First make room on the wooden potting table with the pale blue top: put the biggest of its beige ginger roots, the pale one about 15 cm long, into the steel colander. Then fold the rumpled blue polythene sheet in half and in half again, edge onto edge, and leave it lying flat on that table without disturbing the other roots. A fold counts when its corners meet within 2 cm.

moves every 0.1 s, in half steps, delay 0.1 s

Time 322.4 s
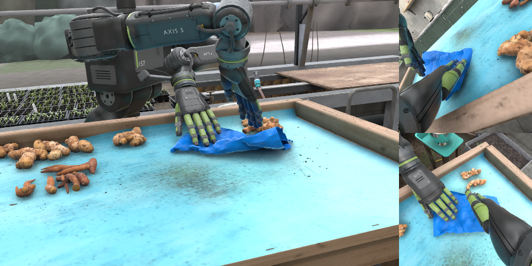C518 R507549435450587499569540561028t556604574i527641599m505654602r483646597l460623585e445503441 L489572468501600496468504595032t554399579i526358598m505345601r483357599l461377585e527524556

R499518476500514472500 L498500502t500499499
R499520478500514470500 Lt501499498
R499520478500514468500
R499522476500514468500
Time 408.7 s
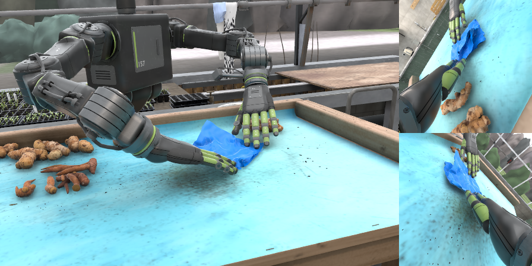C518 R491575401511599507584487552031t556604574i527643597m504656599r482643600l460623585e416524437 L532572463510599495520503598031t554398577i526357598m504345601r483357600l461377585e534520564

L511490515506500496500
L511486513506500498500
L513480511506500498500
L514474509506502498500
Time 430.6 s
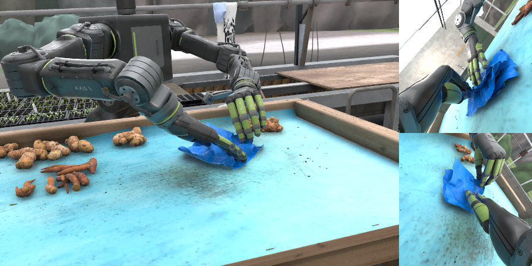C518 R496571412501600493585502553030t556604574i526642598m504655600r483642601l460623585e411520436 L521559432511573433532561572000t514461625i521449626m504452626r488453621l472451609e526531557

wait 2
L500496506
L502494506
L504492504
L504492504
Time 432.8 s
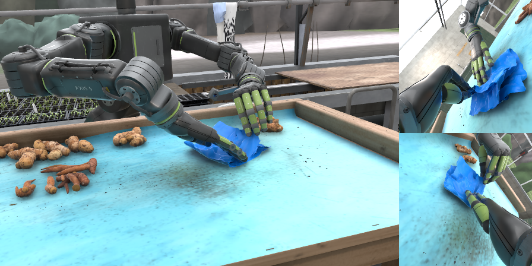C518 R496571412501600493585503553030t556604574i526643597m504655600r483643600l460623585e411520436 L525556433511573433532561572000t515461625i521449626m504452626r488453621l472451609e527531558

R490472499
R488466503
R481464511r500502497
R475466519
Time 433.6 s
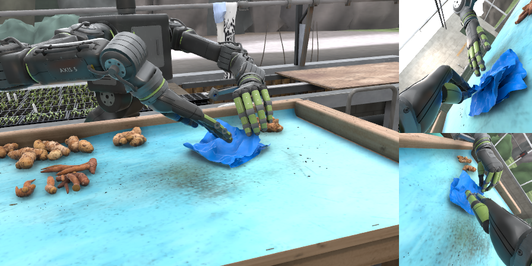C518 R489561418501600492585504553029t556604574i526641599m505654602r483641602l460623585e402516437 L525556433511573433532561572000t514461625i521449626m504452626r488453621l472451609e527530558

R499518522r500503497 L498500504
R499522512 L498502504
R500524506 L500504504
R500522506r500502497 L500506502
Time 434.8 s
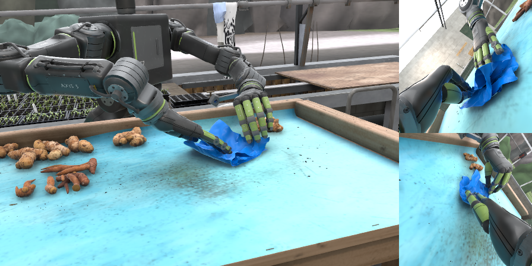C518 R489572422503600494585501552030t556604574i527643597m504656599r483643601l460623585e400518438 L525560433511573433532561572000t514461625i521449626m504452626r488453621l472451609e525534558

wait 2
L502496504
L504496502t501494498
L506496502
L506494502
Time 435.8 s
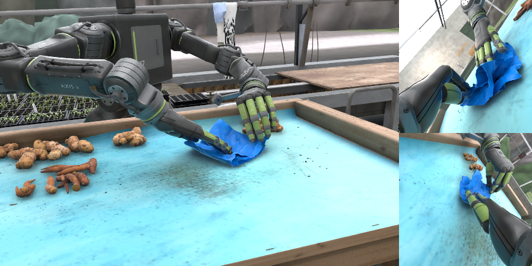C518 R490572422503600494585501552031t556604574i526643597m504656599r483643600l460623585e400518438 L527560433510573433532561572000t515461625i521449626m504452626r488453621l472451609e525533558

L510492503t500495499
Rr500502497 L512492503
L510492503
L510492503i499504499e500490496
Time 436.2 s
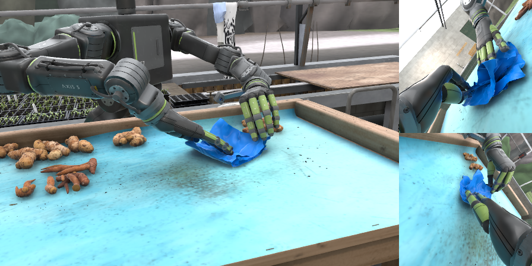C518 R490572422503600494585501552031t556604574i526644596m503657598r483643600l460623585e400518438 L528559433510573433533561572000t516460625i522448626m504452626r488453621l472451609e525533557

hold
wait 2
L506494504
L508494504
L510492503
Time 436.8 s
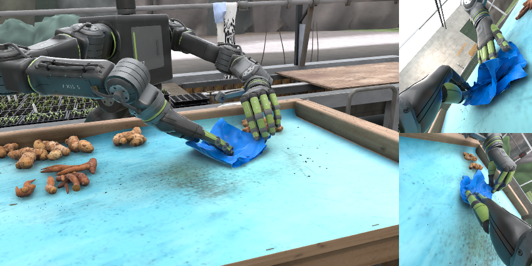C518 R490572422503600494585501552031t556604574i526644596m503657598r483643600l460623585e400518438 L529559433510573433533561572000t516461626i522448626m504453626r488453621l472451609e525532557

Rr500502497 L512492503
L514492503
L514492505
L512492505
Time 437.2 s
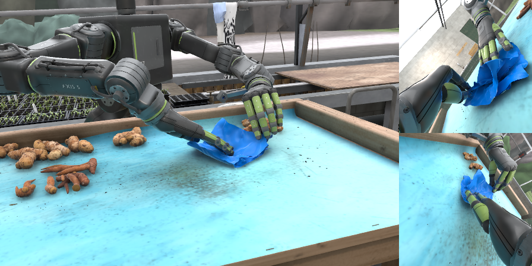C518 R490572422503600494586501552032t556604574i525644596m503657597r482644599l460623585e400518438 L530558433510573433533561572000t516461626i522448626m504453626r488453621l472451609e525532556

L512492503e498488496
L510492503
L510492505
L510494505
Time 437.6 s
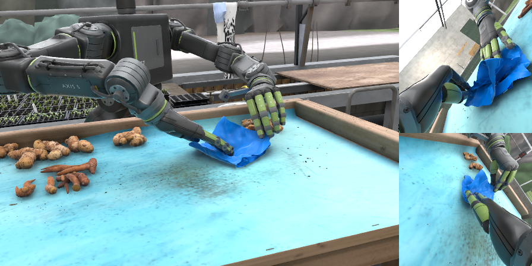C518 R490572422503600494586501552032t556604574i525644596m503657597r482644599l460623585e400518438 L531557432510573433533561572000t516461626i522448626m504453626r488453621l472451609e525530556

hold
hold
Rr500502497
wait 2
Lt499500500
hold
Lt499500500
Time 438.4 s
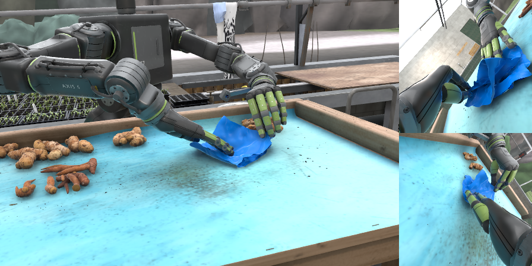C518 R490572422503600494586501552032t556604574i525644596m503657597r482644599l460623585e400518438 L532557433510573433533561572000t516461626i522448626m504453626r488453621l472451609e525531556

Lt499500500
L502496504t499500500
Lt499500500
Lt499500500
hold
Lt500501500
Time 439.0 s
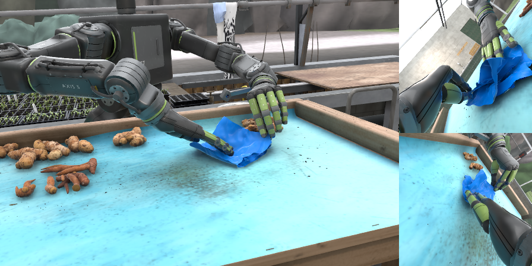C518 R490572422503600494585501552031t556604574i525644596m503657598r482644599l460623585e400518438 L533557433511573433532561572000t515464626i521451625m504453625r488453621l472451609e525530556

hold
hold
hold
L500496504
L502496502
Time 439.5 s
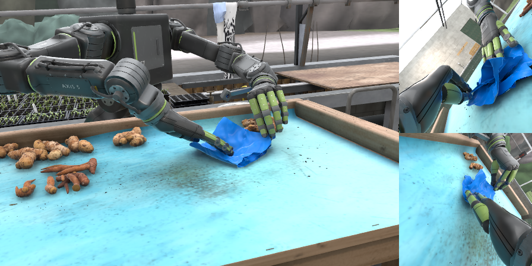C518 R490572422503600494585501552031t556604574i525644596m503657598r482644599l460623585e400518438 L533557433511573433532561572000t515466627i521453625m504453625r488453621l472451609e525530556

L504494502
L504494502
L506494502
L508494502
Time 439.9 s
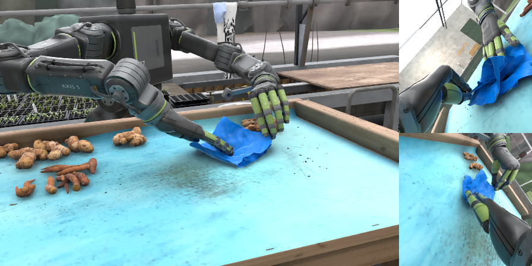C518 R490572422503600494585501552031t556604574i525644596m503657598r482644599l460623585e400518438 L534557432510573433533561572000t515466627i521452625m504453625r488453621l472451609e525530556

L510492505
L510492505
L512492505
hold
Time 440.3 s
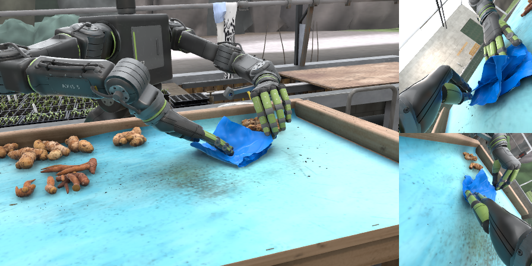C518 R490572422503600494586501552032t556604574i525644596m503657597r482644599l460623585e400518438 L535556432510573433533561572000t515466627i521452625m504453625r488453621l472451609e524530555

L508494502
Le498490494
hold
hold
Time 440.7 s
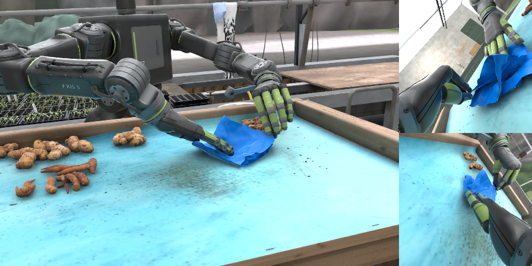C518 R490572422503600494585501552032t556604574i525644596m503657597r482644599l460623585e400518438 L535556432510573433533561572000t515466627i521452625m504453625r488453621l472451609e524529555

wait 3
L506494504
hold
L508492504
L512492503
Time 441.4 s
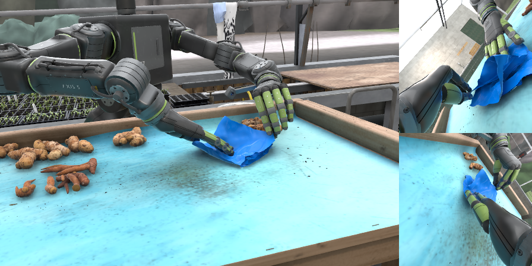C518 R490572422503600494585501552032t556604574i525644596m503657597r482644599l460623585e400518438 L536556432510573433533561572000t515466627i521452625m504453625r488453621l472451609e524529555

L514490503
L512492503
L506494504
L504494502
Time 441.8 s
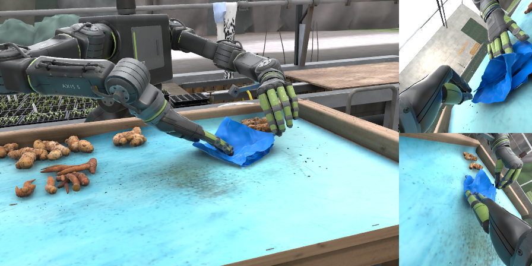C518 R490572422503600494585501552031t556604574i525644596m503657597r482644599l460623585e400518438 L538555432511573433532561572000t515466627i521453625m504453625r488453621l472451609e524528554

L504494502
L502494502
hold
L498496504
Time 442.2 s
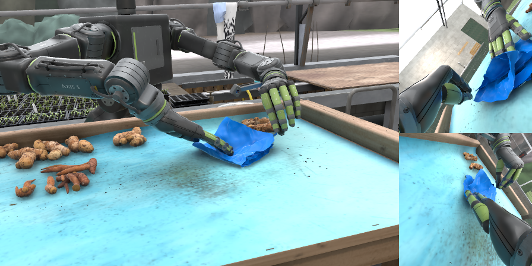C518 R490572422503600494585501552031t556604574i525644596m503657597r482644599l460623585e400518438 L539554432511573433532562572000t515466627i521453625m504453625r488453621l472451609e523528553

hold
hold
L496492504t500496498i500493501m500492500r500492500l500495500
L494484506t500508498i500481501m500484500r500484501l500483500
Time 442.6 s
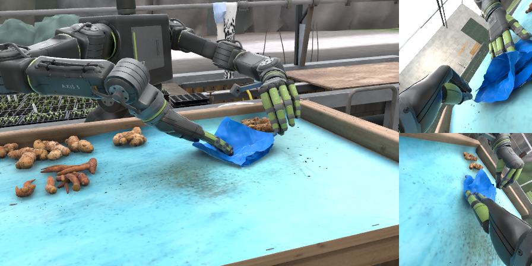C518 R490572422503600494585501552031t556604574i525644596m503657597r482644599l460623585e400518438 L539554432511573433532561572000t515465626i521453625m504453625r487453621l472451609e523528553

L492480506t500518498i500475501m500477500r499473501l499477501
L490480507t500517499i500480500m500484500r500481500l499480500
L486484507i500488499m500487500l501487499
L483488511r501496500
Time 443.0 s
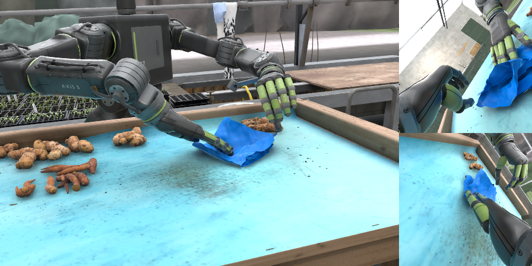C518 R490572422503600494585501552031t556604574i526644596m503657597r482644599l460623585e400518438 L537551433511573433533561572036t515480624i521428626m504430625r487427622l471426610e526526555

L481494513r500498500
L479498513i500499500
L479500511
L479500511
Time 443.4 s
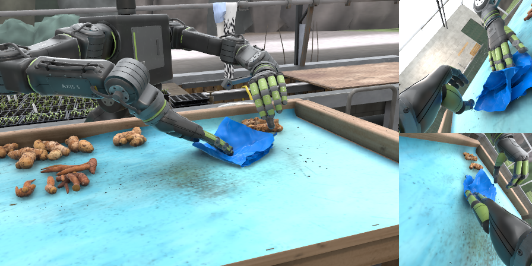C518 R490572422503600494585501552031t556604574i526644596m503657597r482644599l460623585e400518438 L533550435511573433532561572043t515482624i521425625m504425625r487424622l473422609e529524558

L479502511
L481504509
L486508501
L492512496
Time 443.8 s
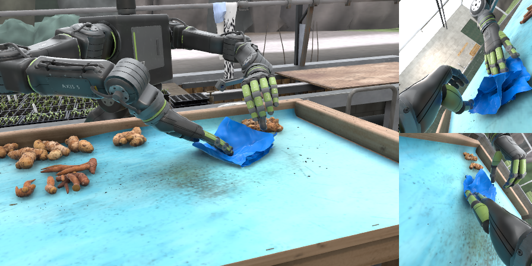C518 R490572422503600494585501552031t556604574i526644596m503657598r482644599l460623585e400518438 L529551436511573433532561572043t515482624i521425625m504424625r487424622l473422609e531522560

L494514492
L499510490
L500512492
L500512492
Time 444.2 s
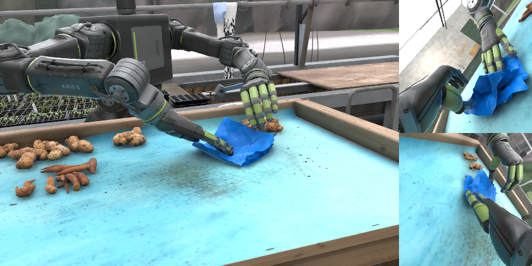C518 R490572422503600494585501552031t556604574i526644596m503657598r482644599l460623585e400518438 L529555433511573433532561572043t515482624i521425625m504424625r487424622l473422609e528526558

L501512490
L501510490
L500510492
L500508494
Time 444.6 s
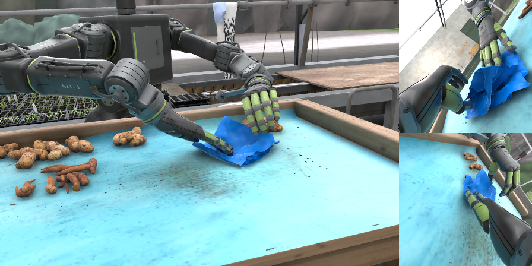C518 R490572422503600494585501552031t556604574i526644596m503657598r482644599l460623585e400518438 L529558431511573433532561572043t515482624i521425625m504424625r487424622l473422609e524530555

L500506498
hold
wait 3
Lt500492500i500508500m500508500r500508500l500509500
Lt500488500i500512500m500512500r500512500l500513500
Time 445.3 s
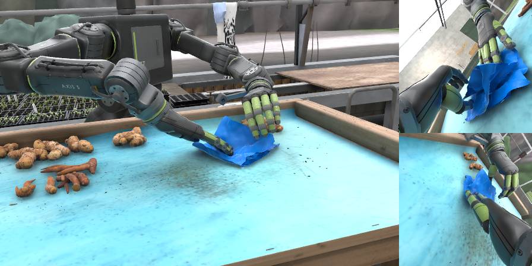C518 R490572422503600494585501552031t556604574i526644596m503657598r482644599l460623585e400518438 L530559430511573433532561572043t515482624i521425625m504424625r487424622l473422609e521531553

Lt500488500i500512500m500512500r500512500l500512500
Lt500490500i500506500m500505500r500505500l500505500
Lt500497500i500505500m500505500r500505500l500505500
Lt500497500m500504500l500503500
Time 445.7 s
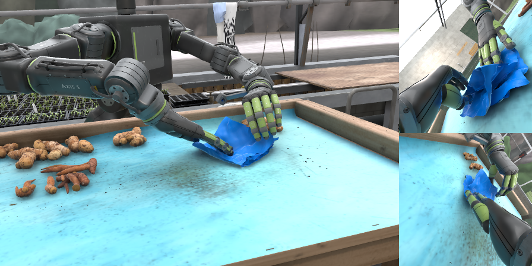C518 R490572422503600494585501552031t556604574i526644596m503657598r482644599l460623585e400518438 L530559430511573433532561572017t515469624i521438626m504437625r487437622l472436609e521531553

Lt500498499i500503499m500501499r500507500l500506500
Lt500499500i500501500m500501500r500503500l500503500
Lt500498500i500502500m500501500r500505500l500505500
Lt500496499i500503499m500502500
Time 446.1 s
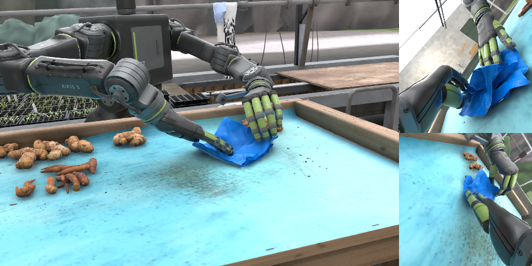C518 R490572422503600494585501552031t556604574i526644596m503657598r482644599l460623585e400518438 L530559430511573433532561572011t515466624i521441625m504440625r487443622l472441609e521531553

L498498502t500499500i500499500m500501500r500501500l500501500
Li500498500r500495500l500495500
hold
hold
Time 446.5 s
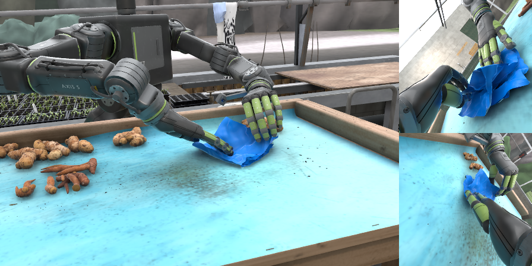C518 R490572422503600494585501552031t556604574i526644596m503657598r482644599l460623585e400518438 L529559429511573433532561572009t515465624i521441625m504441625r487443622l472441609e521531553

L500498502
L500500502
hold
hold
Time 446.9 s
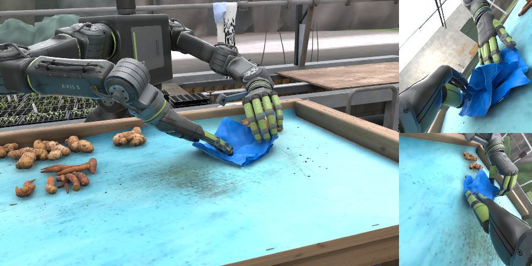C518 R490572422503600494585501552031t556604574i526644596m503657598r482644599l460623585e400518438 L530559429511573433532561572009t515465624i521441625m504441625r487440622l472439609e520532552

hold
L502496502
L506496502
L506494502
L506494502
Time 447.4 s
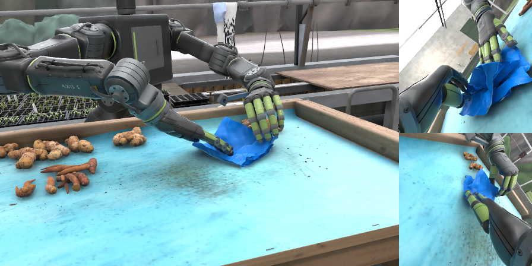C518 R490572422503600494585501552031t556604574i526644596m503657598r482644599l460623585e400518438 L531559429511573433532561572009t515465624i521441625m504441625r487440622l472439609e520532552

L506494502
L508496502
L508494502
L506494502
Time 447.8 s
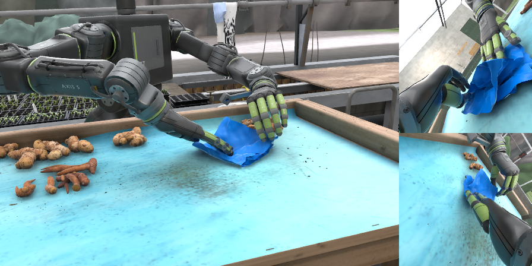C518 R490572422503600494585501552031t556604574i526644596m503657598r482644599l460623585e400518438 L532559429511573433532562572009t515465624i521441625m504441625r487440622l472439609e519531551

L506494500e491484487
L508494500e489484487
L510492503
L506496504
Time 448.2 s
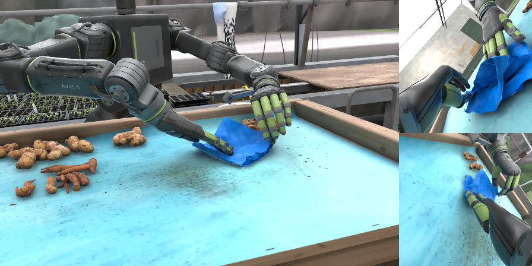C518 R490572422503600494585501552031t556604574i526644596m503657598r482644599l460623585e400518438 L534558428511573433532562572009t515465624i521441625m504441625r487440622l472439609e518529549

L506496502
L506494502
L506494502
L506494502
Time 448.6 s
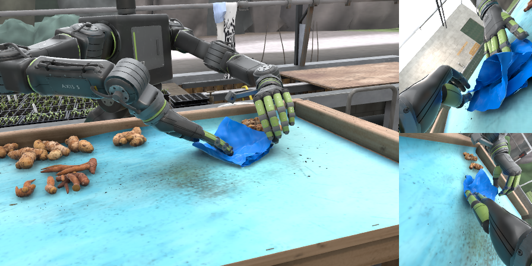C518 R490572422503600494585501552031t556604574i526644596m503657598r482644599l460623585e400518438 L536557428511573433533562572009t515465624i521441625m504441625r487440622l472439609e516528547

L502494504e489480485
L506492506e495476488
L508492506e498484494
L504496506
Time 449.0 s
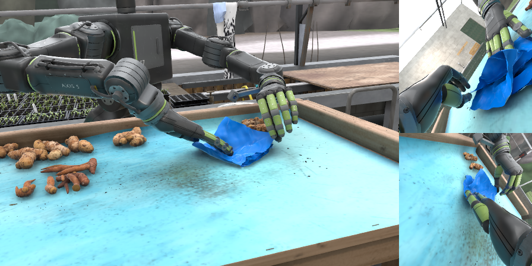C518 R490572422503600494585501552031t556604574i526644596m504657598r482644599l460623585e400517438 L538557428511573433533561572009t515465624i521441625m504441625r487440622l472439609e514524545

hold
hold
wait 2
L498490506t500509500i500492500m500491500r500491500l500491500
L499482510t500517500i500484500m500485500r501487500l500484500
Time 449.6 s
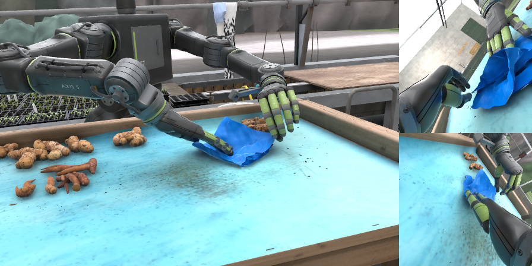C518 R490572422503600494585501552031t556604574i526644596m504657598r482644599l460623585e400518438 L538557428511573433532562572009t515465624i521441625m504441625r487440622l472439609e514524545

L503476512m500485500
L501476514500498500500r500492500l501492500
L491476515500496500500m500497500e538490528
L483476517500494500500e538490532
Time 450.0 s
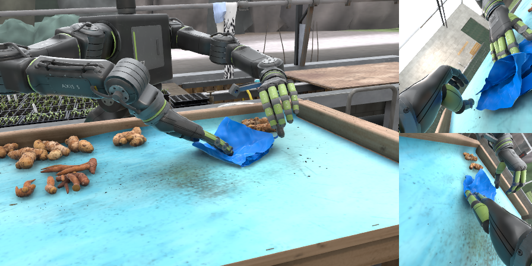C518 R490572422503600494585501552031t556604574i526644596m504657598r482644599l460623585e400518438 L538553429511573433532561572041t515481624i521425625m504425625r488427622l472423609e521522550

L477478519498492502500e535476526
L473484520498490502500e531462526
L471494522500490500500
L469500522502492500500
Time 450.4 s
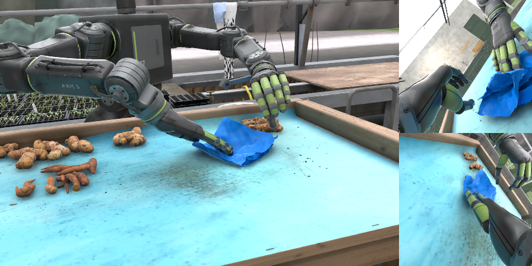C518 R490572422503600494585501552031t556604574i526644596m504657598r482644599l460623585e400518438 L534549433515573433527562574042t515482624i521425625m504425625r487425622l473422609e529516557

L473502520500494500500
L475508521500494502500
L479510519500494502500
L483506515500496500500
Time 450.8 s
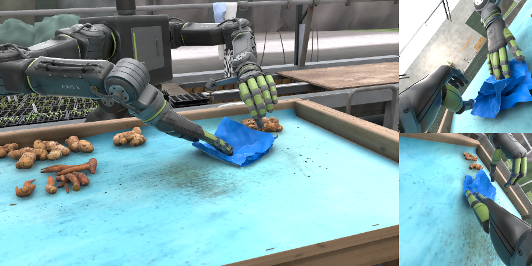C518 R490572422503600494585501552031t556604574i526644596m504657598r482644599l460623585e400518438 L528551437518573435523562575042t515482624i521425625m504425625r487425622l473422609e532510560

L489504509
hold
hold
hold
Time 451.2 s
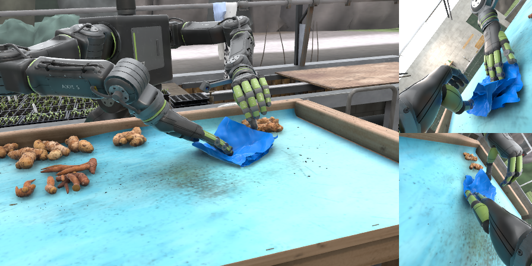C518 R490572422503600494585501552031t556604574i526644596m504657598r482644599l460623585e400518438 L526552439519574435521562576042t515482624i521425625m504425625r487425622l473422609e533509560

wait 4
L502502498t500495500i500504500m500505500r500505500l500504500
L502508494500498500500
L502512492t500499500i500501500m500501500l500504500
L503512490500500500500t500496500i500501500m500501500
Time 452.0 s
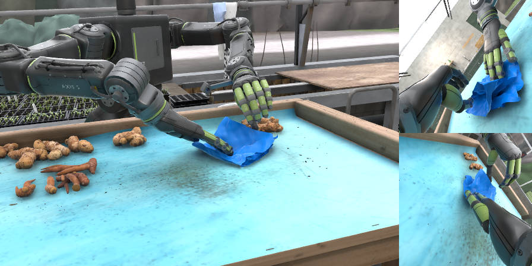C518 R490572422503600494585501552031t556604574i526644596m504657598r482644599l460623585e400518438 L526554437520574435521561576034t515478624i521428625m504429625r487429622l473425609e532510560

L503510488t500501500i500499500
L503512490t500497500i500502500m500502500
L503512490t500500501m500501500
L503512490t500496500i500501500
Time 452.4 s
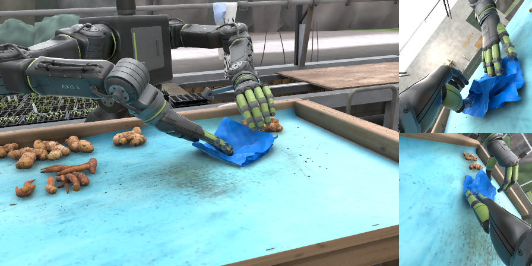C518 R490572422503600494585501552031t556604574i526644596m504657598r482644599l460623585e400518438 L527557435519574435521561576032t515477624i521429625m504430625r487429622l473427609e530514557

L503512490t500501500
L503512490t500501500
L503510490
L502508494
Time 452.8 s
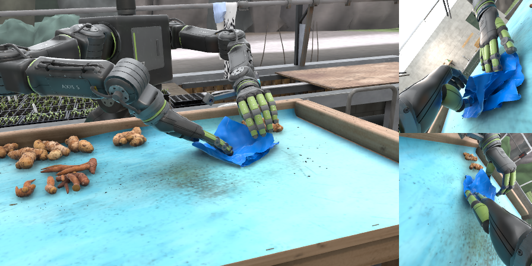C518 R490572422503600494585501552031t556604574i526644596m504657598r482644599l460623585e400518438 L528559432519574435521561576032t515476625i521429625m504430625r487429622l473427609e527519555

L500504498
hold
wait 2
Lt499498500i501501500m500502500r500503500l500503500
hold
